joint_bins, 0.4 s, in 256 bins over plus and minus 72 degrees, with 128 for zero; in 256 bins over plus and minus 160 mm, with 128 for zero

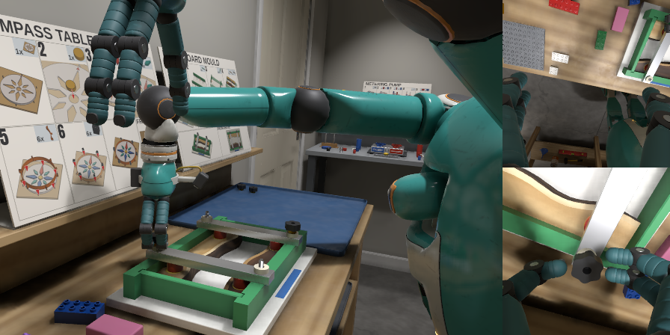R joints 112 9 -80 33 98 -89 -59, 581 73 946, 0 0 -100, -29 96 0, 39, tips 0 -29 130, 12 27 130, -12 27 130. L joints 118 80 -68 83 -71 116 -54, 470 337 1199, 0 0 -100, 0 -100 0, 126, tips 0 75 145, 12 -74 147, -12 -74 147. Torso joints 455. Base. Camera 298 702 1218, 19 -96 -19, -98 -20 5

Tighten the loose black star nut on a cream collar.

126 128 133 129 122 127 46 79 128 128 128 128 128 128 128 128 128 128 128 128 128 128 128 128 255 128 128 128 128 128 128 128 128 128 128 128 128 128
